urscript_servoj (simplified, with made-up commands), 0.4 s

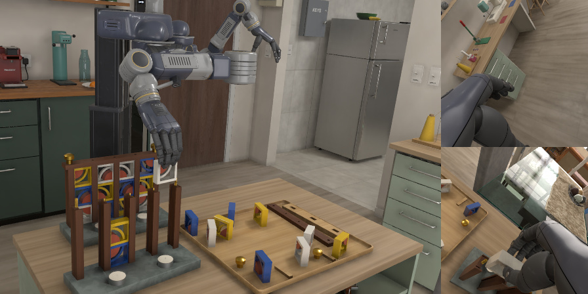R joints 28 93 89 113 -57 -96 -96, 206 -568 267, 1 2 -100, 73 -68 0, 15, tips 16 35 124, 22 65 125, 4 65 123, -12 78 122, -25 83 109. L joints 70 83 -35 99 75 -111 16, 430 383 444, 0 0 -100, -100 0 0, 96, tips 15 12 123, 21 -106 124, 4 -106 125, -13 -107 122, -28 -104 102. Torso joints 609. Base. Camera 402 -1561 604, -6 96 -28, 99 9 7
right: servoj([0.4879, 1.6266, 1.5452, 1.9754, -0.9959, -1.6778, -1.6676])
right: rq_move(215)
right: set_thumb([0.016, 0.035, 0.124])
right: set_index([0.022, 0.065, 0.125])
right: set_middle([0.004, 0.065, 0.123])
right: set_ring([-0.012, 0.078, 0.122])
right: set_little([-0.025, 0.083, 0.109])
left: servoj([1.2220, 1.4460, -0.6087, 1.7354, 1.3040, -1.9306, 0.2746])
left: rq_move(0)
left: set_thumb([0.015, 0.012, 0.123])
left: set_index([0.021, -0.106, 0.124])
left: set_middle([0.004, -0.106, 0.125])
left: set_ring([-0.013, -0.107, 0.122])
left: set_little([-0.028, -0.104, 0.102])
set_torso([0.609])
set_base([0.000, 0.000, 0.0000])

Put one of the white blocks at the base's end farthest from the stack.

right: servoj([0.4894, 1.6041, 1.5725, 1.9788, -0.9653, -1.6659, -1.6799])
right: rq_move(254)
right: set_thumb([0.017, 0.048, 0.120])
right: set_index([0.022, 0.058, 0.123])
right: set_middle([0.005, 0.059, 0.121])
right: set_ring([-0.012, 0.077, 0.122])
set_base([0.000, 0.000, 0.0001])
